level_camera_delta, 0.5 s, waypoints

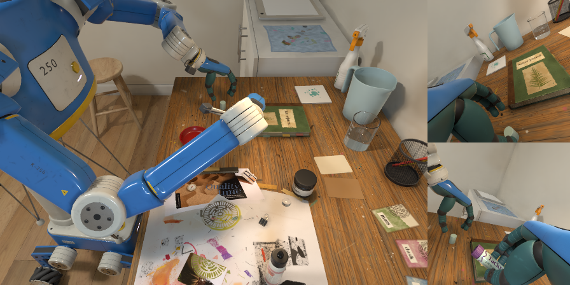R 70 487 578, -16 89 43, 59 -27 76, 14, tips 16 32 124, 22 61 125, 5 62 124. L 17 532 761, 12 99 -10, -91 7 -40, 45, tips 15 -17 124, 24 -77 125, 7 -76 125. Base. Camera 598, -1 70 71, 100 2 0

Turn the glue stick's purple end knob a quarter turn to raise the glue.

R510499488507515521486t501516494i499489496m499495498 L496450444471492473501t500501500i500500500m500499500 B501500500
